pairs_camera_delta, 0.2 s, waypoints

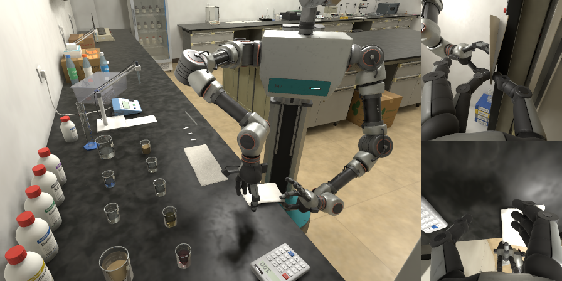R 133 202 907, 3 90 43, -20 -41 89, 73, tips 0 -46 145, 23 44 147, 0 44 147, -23 45 147. L 276 224 995, -94 -16 -32, -29 85 44, 0, tips 0 9 146, 23 -78 145, 0 -7 148, -23 -87 141. Base. Camera 706, -1 -86 -51

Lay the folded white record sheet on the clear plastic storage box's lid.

R: position x=-15 y=-48 z=+14 rotation rx=+0.0 ry=+0.1 rz=+0.0 grip=+1 thumb thumb_x=+0 thumb_y=+0 thumb_z=+0 index index_x=+0 index_y=+0 index_z=+0 middle middle_x=+0 middle_y=+1 middle_z=+0 ring ring_x=+0 ring_y=-1 ring_z=+0 | L: position x=+1 y=-2 z=+0 rotation rx=+1.5 ry=+3.8 rz=-6.4 thumb thumb_x=+0 thumb_y=-17 thumb_z=-8 index index_x=+0 index_y=+0 index_z=+0 middle middle_x=+0 middle_y=+25 middle_z=-13 ring ring_x=+0 ring_y=-1 ring_z=+0 | base forward=+0 left=+0 turn_left=+0.0
